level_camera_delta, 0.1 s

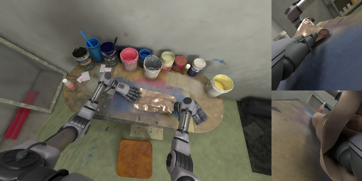R 164 792 226, -36 92 13, -88 -38 29, 30, tips 55 104 74, 30 144 96, 5 154 101, -20 145 97, -44 122 86. L -54 771 306, 35 93 -13, -87 37 32, 29, tips 56 -104 74, 30 -143 97, 5 -153 102, -20 -144 97, -44 -122 86. Base. Camera 1248, 0 91 42, 100 0 0

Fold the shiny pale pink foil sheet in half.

R501505498499500497485t500500500i499496504m500494507r500499501l500500500 L505518497500500500500i500500500m500500500r500499500l500501501 B500500500
